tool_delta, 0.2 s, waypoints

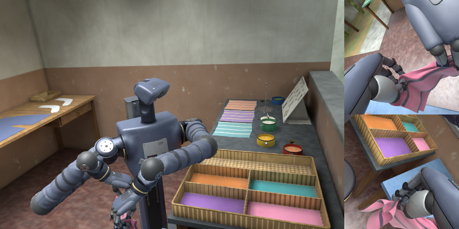R -236 654 885, 1 100 0, 97 -1 24, 0, tips 13 41 123, 26 48 125, 4 52 127, -13 47 121, -28 49 109. L -210 652 750, -2 100 0, 97 2 24, 0, tips 19 -52 117, 20 -73 124, 4 -42 123, -12 -54 121, -27 -87 110. Base. Camera 1630, -3 34 94, 100 8 0

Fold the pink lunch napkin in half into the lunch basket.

R500500500t505519492i494489495m501491496r500500500l500501500 L500500500t498499499i500500500m500503498r500500500l500498500 B500500570
